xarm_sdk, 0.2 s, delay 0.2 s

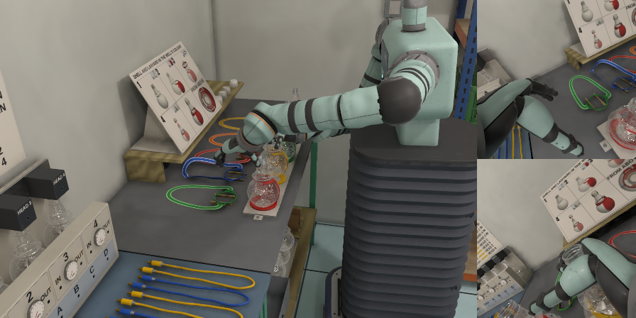R 441 126 965, 43 90 -8, 90 -43 1, 23, tips 13 -9 104, 17 29 61, 5 26 61. L 472 362 1020, -8 -42 -90, -99 10 5, 81, tips 12 9 104, 20 -87 105, 6 -88 105. Base. Camera 261 1410 1596, 18 -87 -47, -98 -18 -5
right.set_servo_cartesian([441.0, 125.9, 964.8, 169.5, -85.3, 75.2])
right.set_gripper_position(246)
right.move_thumb(12.9, -8.7, 103.8)
right.move_index(16.5, 28.9, 60.7)
right.move_middle(4.8, 25.5, 61.1)
left.set_servo_cartesian([472.4, 361.7, 1019.7, 177.0, -25.2, -94.3])
left.set_gripper_position(850)
left.move_thumb(12.3, 8.8, 103.6)
left.move_index(20.3, -87.2, 105.0)
left.move_middle(5.7, -87.5, 105.4)
base.move(0.0, 0.0, 0.0)

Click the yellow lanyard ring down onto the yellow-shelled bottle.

right.set_servo_cartesian([441.5, 125.6, 948.4, 169.6, -85.3, 75.0])
right.set_gripper_position(259)
right.move_index(16.7, 30.2, 57.5)
right.move_middle(4.7, 27.1, 57.1)
left.set_servo_cartesian([472.4, 361.6, 1019.7, 177.0, -25.2, -94.2])
left.move_thumb(12.3, 8.9, 103.6)
left.move_middle(5.6, -88.2, 105.2)
base.move(0.0, -0.1, 0.0)
